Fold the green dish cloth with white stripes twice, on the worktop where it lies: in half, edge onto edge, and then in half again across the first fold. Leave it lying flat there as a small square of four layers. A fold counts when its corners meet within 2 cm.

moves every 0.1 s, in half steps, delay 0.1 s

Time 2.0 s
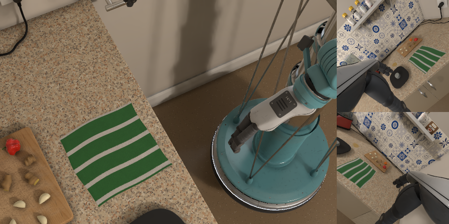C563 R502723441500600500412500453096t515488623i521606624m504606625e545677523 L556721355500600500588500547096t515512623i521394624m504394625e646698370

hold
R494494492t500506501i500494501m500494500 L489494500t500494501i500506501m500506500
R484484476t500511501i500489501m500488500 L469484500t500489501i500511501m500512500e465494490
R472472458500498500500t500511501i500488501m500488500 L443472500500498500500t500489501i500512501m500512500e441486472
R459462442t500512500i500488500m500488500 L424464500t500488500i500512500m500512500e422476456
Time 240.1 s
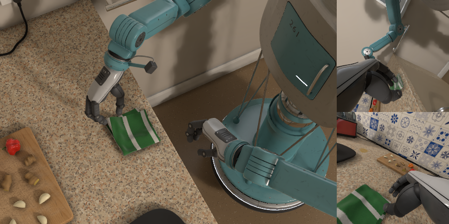C563 R478784393519593469416500446029t515525624i521569625m504569625e528768475 L531773369458591507543526413021t515471624i521436626m504435626e618710311

hold
hold
hold
R499510499t500498500i500501500m500501500
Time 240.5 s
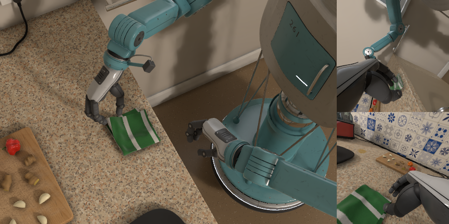C563 R478785393520593468415500447029t515525624i521569625m504569625e529769476 L531773369458591507543526413021t515471624i521436626m504435626e618710311

R497520494
R500526494m500501500
R501524496
R500518497
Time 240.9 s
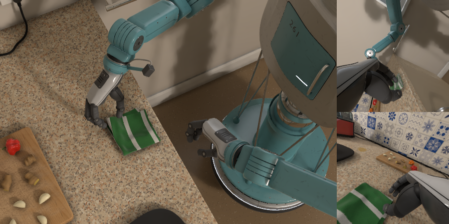C563 R478789392520593468415500447032t514523624i521570625m504570625e530770475 L531773369458591507543526413021t515471624i521436626m504435626e618710311

R500512497
hold
hold
Rt501502500i500497500m500498500
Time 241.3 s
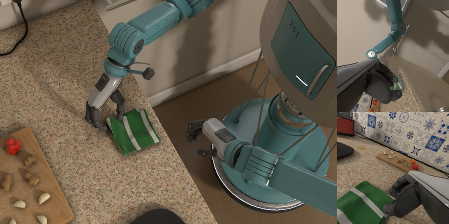C563 R478791392520593468415500447032t514523624i521570625m504570625e530770475 L531773369458591507543526413021t515471624i521436626m504435626e618710311

Rt501505500i500495500m500495500
Ri500495500
Rt500504500
Rt500503500i500497500
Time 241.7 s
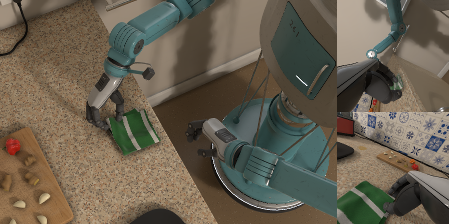C563 R478791392520593468415500447022t515528624i521565625m504565625e530770475 L531773369458591507543526413021t515471624i521436626m504435626e618710311

Rt500500501i500499500
Rt500501500i500498500m500499500
Rt500506499i500495499m500497500
Rt500505500i500496500m500496500
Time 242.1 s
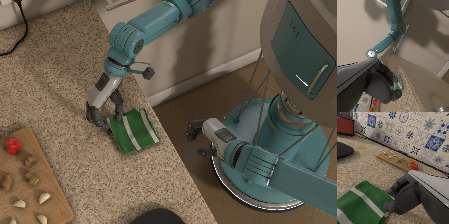C563 R478791392520593468415500447018t515530624i521562625m504564625e530770475 L531773369458591507543526413021t515471624i521436626m504435626e618710311

Rt500504500m500496500
Rt500502500i500498500m500499500
Rt500508497i500494498m500497499
Rt501512496i500491497m500496498
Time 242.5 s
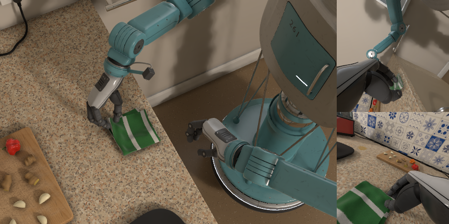C563 R478791392520593468415500447009t515535624i521558625m504561625e530770475 L531773369458591507543526413021t515471624i521436626m504435626e618710311

hold
hold
Rm500499500
hold
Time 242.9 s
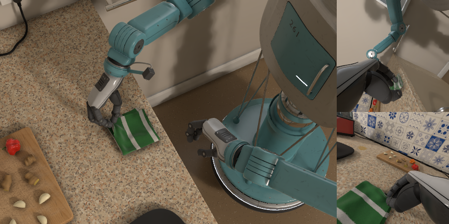C563 R478791392520593468415500447000t516541622i521555624m504558623e530770475 L531773369458591507543526413021t515471624i521436626m504435626e618710311

hold
R503494500m500499500
R504486499
R507478499496500499500t500506499i499495499
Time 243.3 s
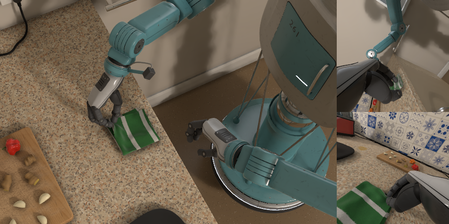C563 R478790392520593468415500447000t516541622i521555624m504557624e530770475 L531773369458591507543526413021t515471624i521436626m504435626e618710311

R510472499493500496500m500499500
R516472499493500496500t501506498
R520472497493500496500t501507498i500494498m500497500
R523478497492500494500m500497499
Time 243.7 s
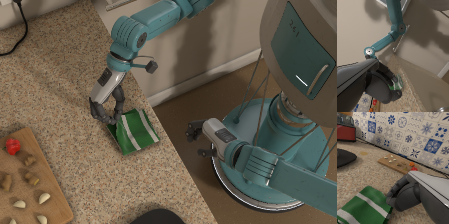C563 R482783391523590463415500447000t515541623i521554624m504557624e530771476 L531773369458591507543526413021t515471624i521436626m504435626e618710311

R523482494492500494500
R520486494492500494500t501508497i500493498
R517490497492500494500m500498499
hold
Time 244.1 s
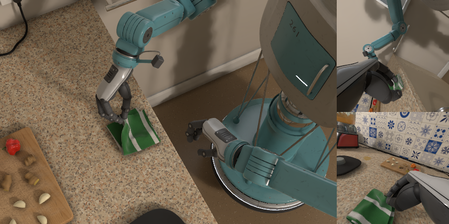C563 R486781390526587458415500447000t515541623i522554625m504556624e532772476 L531773369458591507543526413021t515471624i521436626m504435626e618711311

hold
Ri499493497
Rt501508497
hold
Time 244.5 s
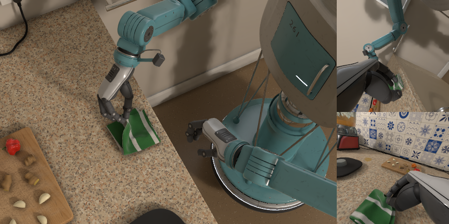C563 R486780390526587457415500447000t515541623i522554625m504555624e532772476 L531773369458591507543526413021t515471624i521436626m504435626e618710311

hold
R499500499499492499500
R497498497494484497500
R494496497492476494500
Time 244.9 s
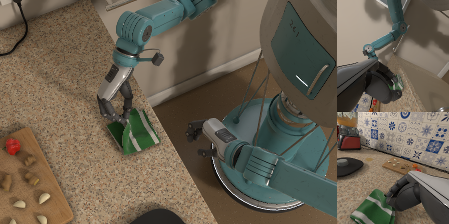C563 R486780390530586458418500442000t515541623i522554625m504555624e531772476 L531773369458591507543526413021t515471624i521436626m504435626e618710311

R493496496490470490500
R490496496490468490500
R492496494490468490500
R494494494490468490500e472462489
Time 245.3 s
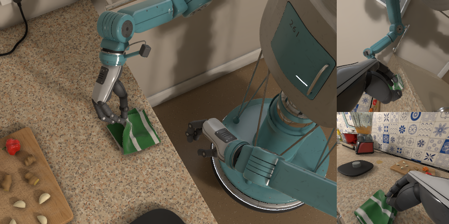C563 R485779389545580461433501425000t515541623i522554625m504555624e527766474 L531773369458591507543526413021t515471624i521436626m504435626e618710311

R493494496490468490500e467456487
R492496497493474490500e473458484
R496498496496482493500
R499498499497490497500
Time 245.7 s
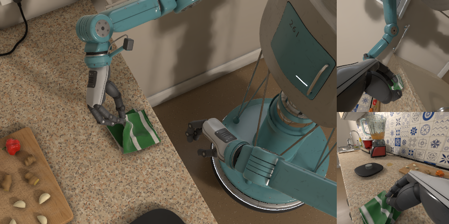C563 R484778388557575466449500414000t515541623i522554625m504555624e522758471 L531773369458591507543526413021t515471624i521436626m504435626e618710311

hold
hold
hold
R503502503503508503500
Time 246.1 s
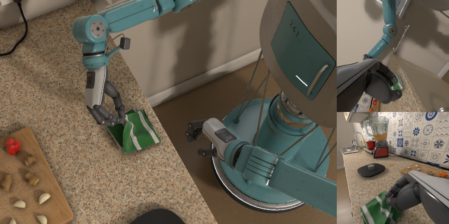C563 R484778388558574467450500413000t515541623i522554625m504555624e521758470 L531773369458591507543526413021t515471624i521436626m504435626e618710311

R504504507506518506500
R509504511509526511500
R511504511510530513500
R514506511511532514500
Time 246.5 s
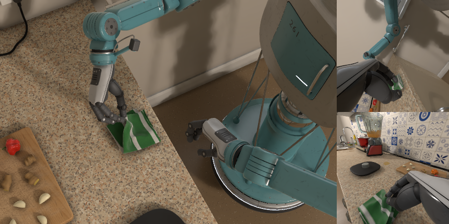C563 R485779390546580462436500423000t515541623i522554625m504555624e525764477 L531773369458591507543526413021t515471624i521436626m504435626e618711311

R513508510513532513500
R507510510513530513500
R500512508514528511500
R494514506516524510500
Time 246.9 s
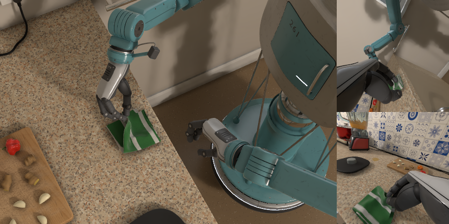C563 R486782392528588462419500441000t515541623i522554625m504555624e528769481 L531773369458591507543526413021t515471624i521436626m504435626e618711311

R486514503513520510500m500498500
R480518500510512507500
R476522499508504506500
R476524499507500504500
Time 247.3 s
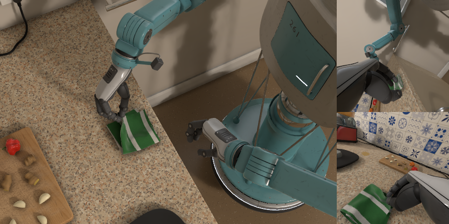C563 R482785393521592466415500447000t515541623i522554625m504555624e528769480 L531773369458591507543526413021t515471624i521436626m504435626e618710311

R479524496506500503500
R484522496
R489518497
R493512499
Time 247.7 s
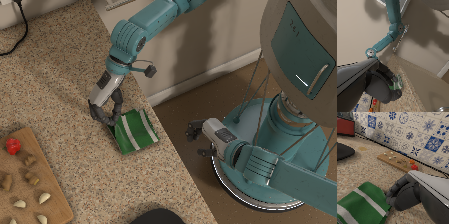C563 R478790392520593468415500447000t515541623i522554625m504555624e528768478 L531773369458591507543526413021t515471624i521436626m504435626e618710311

R496508499
hold
hold
hold
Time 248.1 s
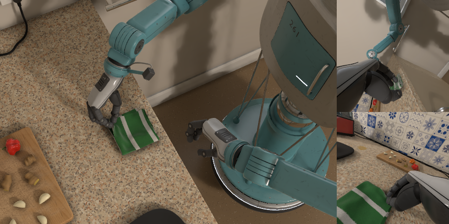C563 R478791392520593468415500447000t515541623i522554625m504555624e528768478 L531773369458591507543526413021t515471624i521436626m504435626e618710311

R497498500t501507498i499494498
R496498499t501501500i499499499m500501500
R493496499t500491501i500507500m500507501
R493492499t500493502i500505501m500504501
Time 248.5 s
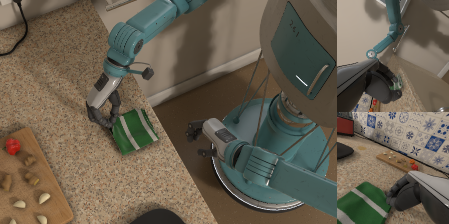C563 R477791392520593468415500447001t515540623i521555624m504557624e527768477 L531773369458591507543526413021t515471624i521436626m504435626e618711311

R493484501t500488502i500510501m500508501
R496478504
R499474507t500495500
R500476508
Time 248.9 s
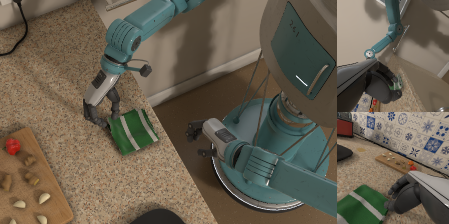C563 R476786392520593468415500447020t515529625i521565625m504564625e526766477 L531773369458591507543526413021t515471624i521436626m504435626e618711311

R500484506
hold
hold
hold
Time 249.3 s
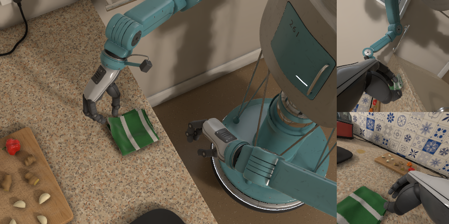C563 R476784393520593468415500447021t515529624i521565625m504564625e525766478 L531773369458591507543526413021t515471624i521436626m504435626e618711311

R514500506496504501500
R528498511493510504500
R545502520489514506500
R551504523486516509500
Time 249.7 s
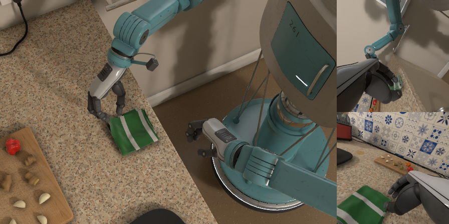C563 R481784395515591463412495452021t515529624i521565625m504564625e529771482 L531773369458591507543526413021t515471624i521436626m504435626e618711311

R535504516490512504500
hold
hold
hold
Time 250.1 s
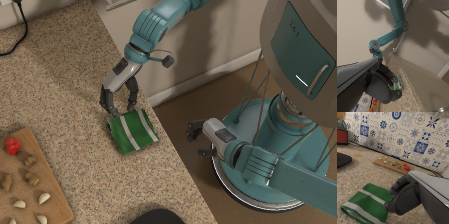C563 R485785397512590458410492457021t515529624i521565625m504564625e534775486 L531773369458591507543526413021t515471624i521436626m504435626e618711311

hold
R524508510493506504500
R545516520489514509500
R547516521489514509500
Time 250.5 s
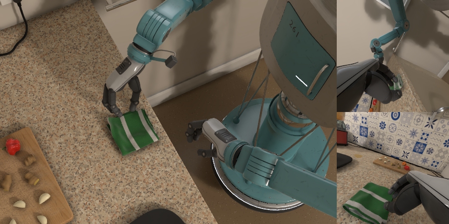C563 R491786399506588453408486463021t515529624i521565626m504564625e539779489 L531773369458591507543526413021t515471624i521436626m504435626e618711311

R533514513492510506500
R517510506
hold
R500500500500500500500
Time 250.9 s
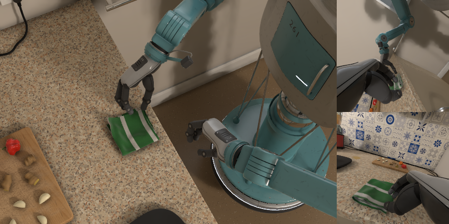C563 R494788401503587450407484467021t515529624i521565626m504564625e544783492 L531773369458591507543526413021t515471624i521436626m504435626e618711311

hold
R500500500
R504504501500502503500t500505500i500495500m500495500
R508508503500506508500
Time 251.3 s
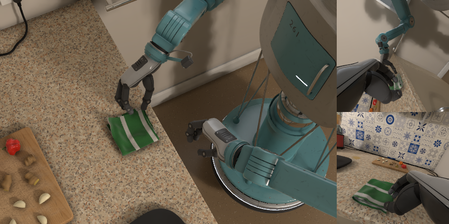C563 R494788401502587450407483467020t515530624i521564626m504564626e545783493 L531773369458591507543526413021t515471624i521436626m504435626e618711311

R511510503500508511500t500501500i500499500m500499500
R511510503501508510500t501505499i500497499m500498499
R510506501501504507500t500502500i500498500m500499500
R506502500500502503500t500504499i500497499m500498499
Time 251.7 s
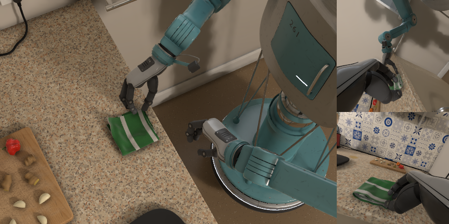C563 R496790401493587451407477472010t515535624i521560625m504560625e549785493 L531773369458591507543526413021t515471624i521436626m504435626e618711311

Rt500505498i500496499m500498499
Rt500499500i500500501m500499500
Ri500501501m500500501
R500502500500500503500
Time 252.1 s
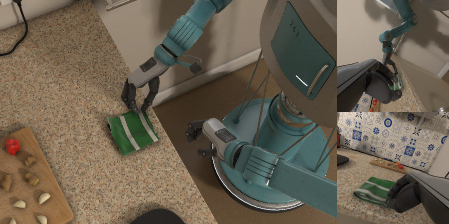C563 R496790401493587450407476472008t515536624i521559626m504559625e549786493 L531773369458591507543526413021t515471624i521436626m504435626e618711311

R501506499501496510500
R504512499503494517500
R503512500503496514500
R501508499
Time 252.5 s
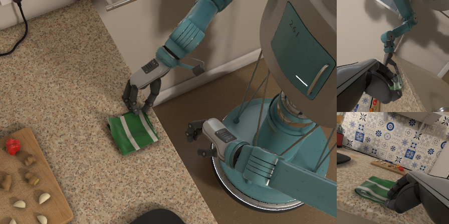C563 R496792401487586451410469469010t515534624i521559626m504559626e551786495 L531773369458591507543526413021t515471624i521436626m504435626e618711311

R500504500
hold
hold
hold
